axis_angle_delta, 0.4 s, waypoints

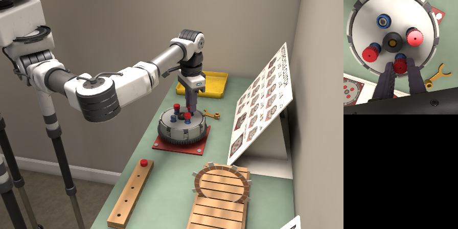R 698 132 117, 0 0 -100, -60 80 0, 20. Base. Camera 895 -813 685, -23 82 -53, 97 25 -3

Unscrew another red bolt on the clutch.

position: -0.1 0.0 0.0; rotation: 0.00 0.04 1.00 10.7; gripper: 3.4
base: 0.0 0.0 0.0
